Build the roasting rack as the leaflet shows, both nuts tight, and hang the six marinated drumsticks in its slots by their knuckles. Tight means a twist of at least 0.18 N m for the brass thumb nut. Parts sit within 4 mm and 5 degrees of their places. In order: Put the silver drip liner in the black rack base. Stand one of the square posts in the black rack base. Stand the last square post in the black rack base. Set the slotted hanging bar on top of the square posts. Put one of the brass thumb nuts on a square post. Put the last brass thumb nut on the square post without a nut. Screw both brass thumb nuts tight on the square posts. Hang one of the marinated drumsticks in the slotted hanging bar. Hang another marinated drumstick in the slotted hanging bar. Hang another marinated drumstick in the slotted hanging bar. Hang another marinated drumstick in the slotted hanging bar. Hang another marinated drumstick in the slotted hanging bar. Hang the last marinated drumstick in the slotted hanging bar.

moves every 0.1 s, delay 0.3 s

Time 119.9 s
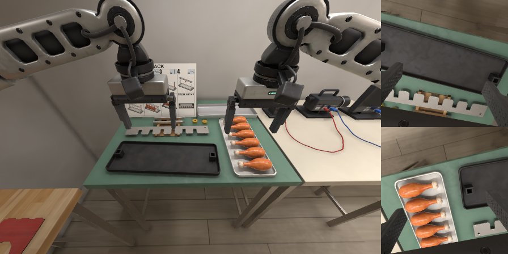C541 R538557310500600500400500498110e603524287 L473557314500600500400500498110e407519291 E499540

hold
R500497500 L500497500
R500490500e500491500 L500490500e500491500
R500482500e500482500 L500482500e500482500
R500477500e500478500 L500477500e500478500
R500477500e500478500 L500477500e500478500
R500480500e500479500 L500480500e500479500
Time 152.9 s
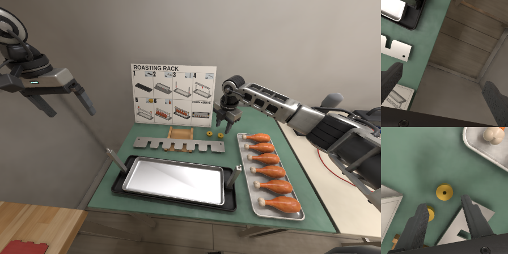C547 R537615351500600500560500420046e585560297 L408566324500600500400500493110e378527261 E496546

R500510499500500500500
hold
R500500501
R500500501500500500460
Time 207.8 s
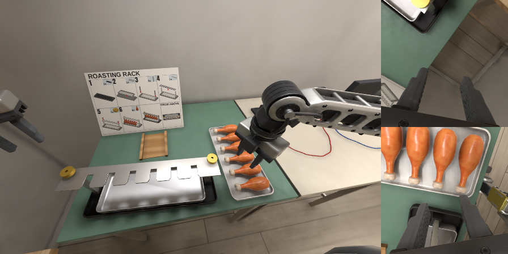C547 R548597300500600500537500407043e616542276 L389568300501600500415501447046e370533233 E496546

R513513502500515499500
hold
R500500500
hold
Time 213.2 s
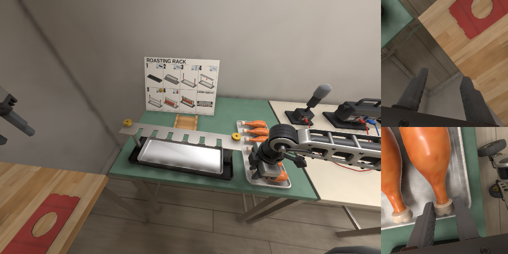C547 R561622302500600500489501401025e621548266 L385567302500600500415500447046e370533234 E496546

R503467500
R506459500
R508456499
R510456499
R511457499
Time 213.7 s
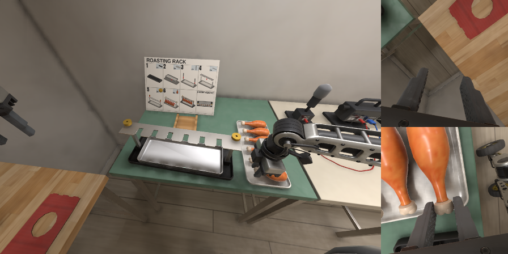C547 R562612302500600501489501401025e623543264 L385567302500600500415500447046e370533234 E496546

R511460499
R510466499
R506480499
hold
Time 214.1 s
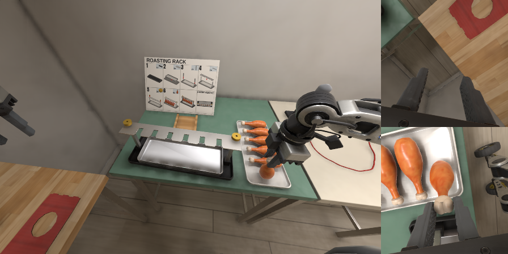C547 R566593301500600501489501401025e625537259 L385567302500600500415500447046e370533234 E496546

hold
hold
hold
R479497496500486500500
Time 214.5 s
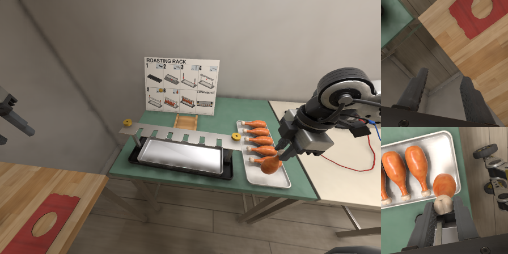C547 R568586301500600500489500401025e626535258 L385567302500600500415500447046e370533234 E496546

R456494492500472500500e484505538
R443493491500467500500e474505552
R440494492500468500500
R440495497499476500500
R440497503499486500500
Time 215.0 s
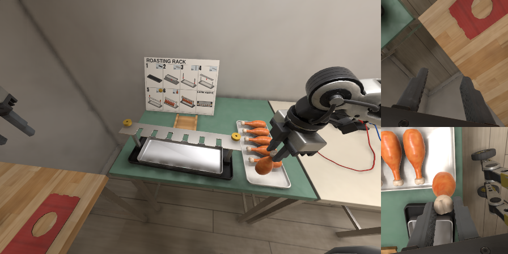C547 R556584299500600501516501401025e619537272 L385567302500600500415500447046e370533234 E496546

R441499507500493501500
R441499509
R442499511
R442500512e443497524
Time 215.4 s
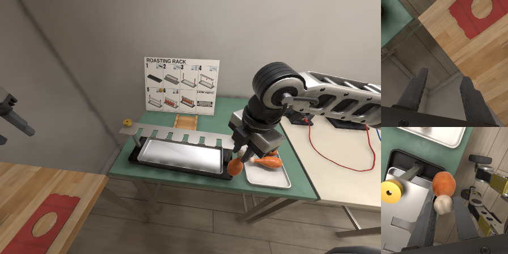C547 R529583298501600500546499411025e597540296 L385567302500600500415500447046e370533234 E496546

R442500511
R442500511
R442500512
R442500512
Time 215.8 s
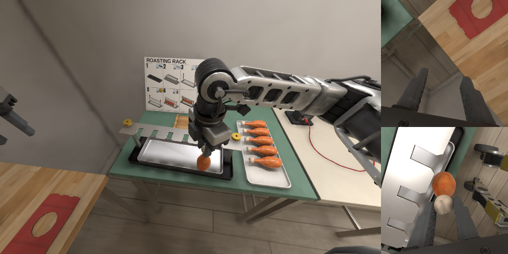C547 R504583303500600500547500412025e571540307 L385567302500600500415500447046e370533234 E496546

R442499512
R442499512
R444500513
R449501514
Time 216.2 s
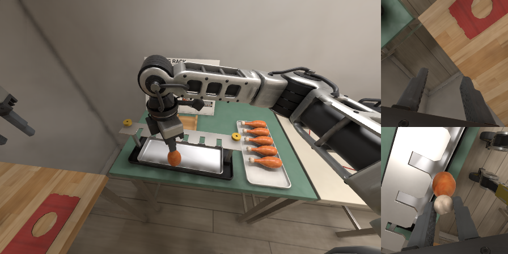C547 R475582308500600500547499412025e546538308 L385567302500600500415500447046e370533234 E496546

R465500518
R484500521
R497501524
R502501523
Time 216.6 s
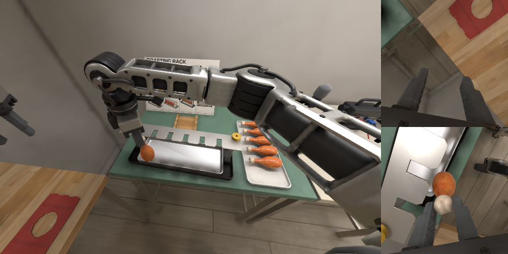C547 R455583313500600499547499412025e524535302 L385567302500600500415500447046e370533234 E496546

R502504517
R502506511
hold
R501501502
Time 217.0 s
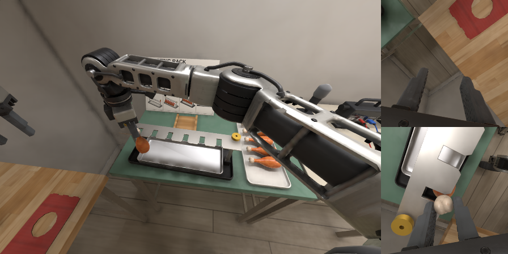C547 R453583322500600500547500412025e522534301 L385567302500600500415500447046e370533234 E496546

hold
hold
R500501501500500500515
hold
R500501500
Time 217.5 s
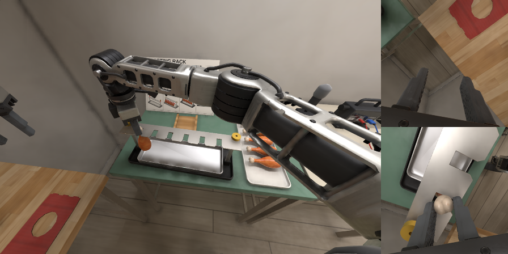C547 R453585324500600500547500412025e522535301 L385567302500600500415500447046e370533235 E496546

hold
hold
hold
R505493500
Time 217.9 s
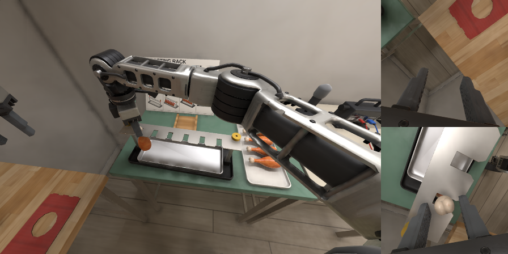C547 R453585324500600500547500412040e522535301 L385567302500600500415500447046e370533234 E496546

R514479498500501500500
R529475497500504500500
R547484496500506500500
R560493496500508500500
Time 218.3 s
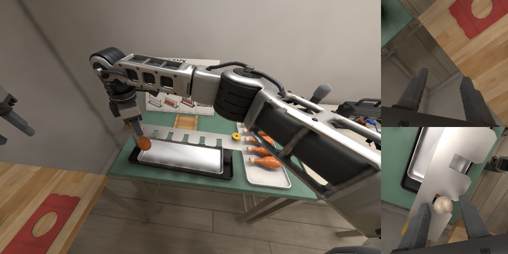C547 R456581323500600500547500411040e525533303 L385567302500600500415500447046e370533234 E496546

R564495496499509500500
R564496495499509499500e563498503
R563496494499509499500e562493497
R564496495499509499500e562495492
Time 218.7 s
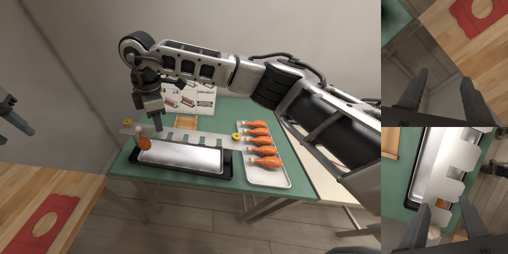C547 R480575322499600501536501407040e550533309 L385567302500600500415500447046e370533234 E496546

R564496495499508499500
R564496495499509500500
R564497495499509500500
R563503495499509499500
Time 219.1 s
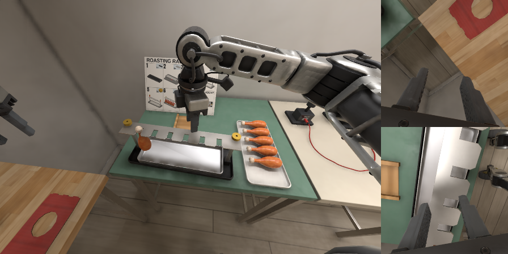C547 R511573320499600501522501402040e578531306 L385567302500600500415500447046e370533234 E496546

R561512495499510499500
R556525496500510499500
R548538497500510499500
R539548497499509500500
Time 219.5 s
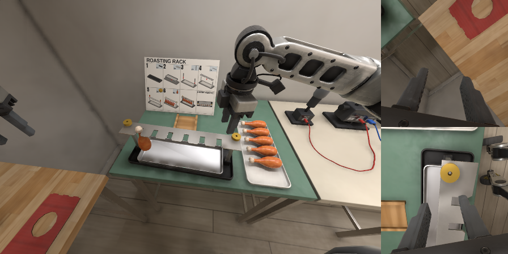C547 R535575318499600500509500400040e602533293 L385567302500600500415500447046e370533234 E496546

R534553497500509500500
R530552497500508499500
R527547498500507499500
R519533499500505500500
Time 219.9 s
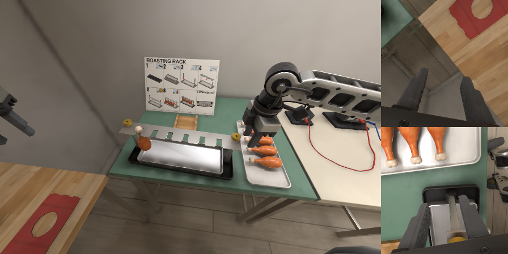C547 R554595316499600500495500400040e615540278 L385567302500600500415500447046e370533234 E496546

R509515500
R502503500501501500500
hold
hold
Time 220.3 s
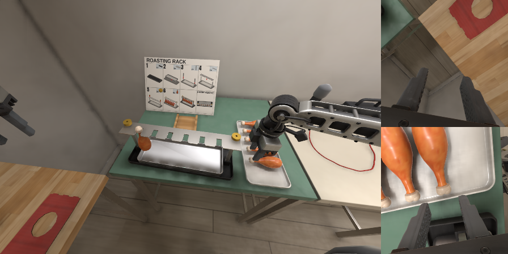C547 R562610316500600500488500401040e618544272 L385567302500600500415500447046e370533234 E496546

R500513500500499500500
R501526500500498500497
R501529499
R500524499500499500497
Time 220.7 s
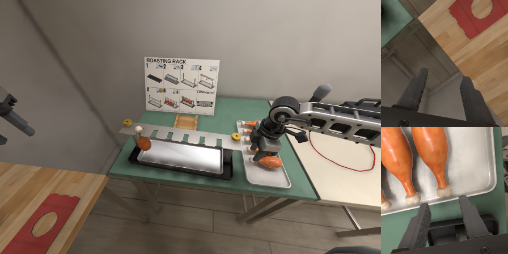C547 R562612316500600501487501401040e618544272 L385567302500600500415500447046e370533234 E496546

R500514500
R500504500500500500497
hold
R500500500500500500497
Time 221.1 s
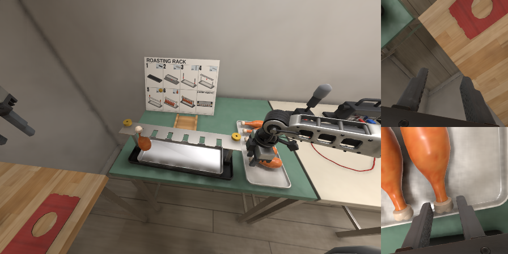C547 R562622316500600500489500401034e617548273 L385567302500600500415500447046e370533234 E496546

hold
R500500500500500500497
hold
R500500500500500500497
